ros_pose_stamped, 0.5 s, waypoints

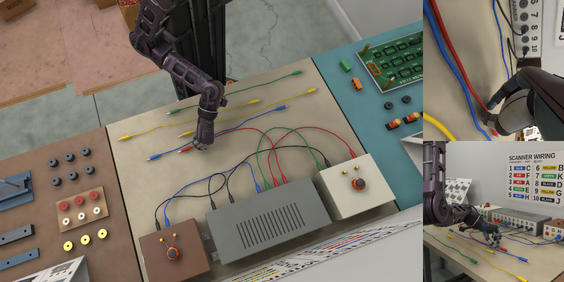R 232 -327 11, -27 -55 -79, 89 -45 1, 0, tips 13 31 103, 14 48 104, 5 37 60, -8 34 54, -17 32 48. Base. Camera 544 -514 965, -28 23 -93, 72 69 -5
pose: {position: {x: 0.2324, y: -0.3273, z: 0.0108}, orientation: {x: 0.807, y: 0.493, z: -0.275, w: 0.172}}
gripper: {position: 0.0000}
thumb: {thumb_x: 0.0127, thumb_y: 0.0306, thumb_z: 0.1031}
index: {index_x: 0.0135, index_y: 0.0482, index_z: 0.1041}
middle: {middle_x: 0.0053, middle_y: 0.0367, middle_z: 0.0599}
ring: {ring_x: -0.0082, ring_y: 0.0338, ring_z: 0.0537}
little: {little_x: -0.0175, little_y: 0.0324, little_z: 0.0484}
base: {forward: 0.0000, left: 0.0000, turn_left: 0.000}

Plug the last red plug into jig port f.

pose: {position: {x: 0.2279, y: -0.3315, z: 0.0099}, orientation: {x: 0.806, y: 0.494, z: -0.280, w: 0.169}}
gripper: {position: 0.0125}
thumb: {thumb_x: 0.0122, thumb_y: 0.0230, thumb_z: 0.1050}
index: {index_x: 0.0121, index_y: 0.0585, index_z: 0.1063}
middle: {middle_x: 0.0053, middle_y: 0.0366, middle_z: 0.0626}
ring: {ring_x: -0.0083, ring_y: 0.0340, ring_z: 0.0554}
little: {little_x: -0.0177, little_y: 0.0329, little_z: 0.0498}
